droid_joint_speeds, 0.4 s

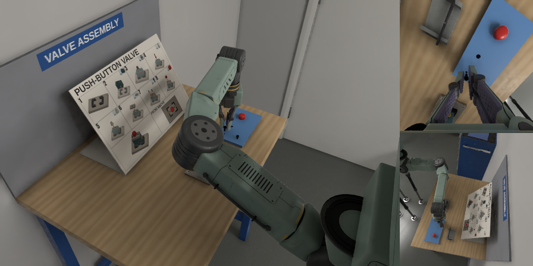R joints 0 109 92 84 71 90 -21, 641 -388 918, 0 0 -100, -89 -46 0, 9. Torso joints 617. Base. Camera 340 411 1628, 33 -67 -67, -88 -47 3

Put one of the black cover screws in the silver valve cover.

[-0.41, 0.15, -0.34, 0.26, -0.15, 0.23, -0.62, 1.00, -0.005, 0.000, 0.000, 0.000]
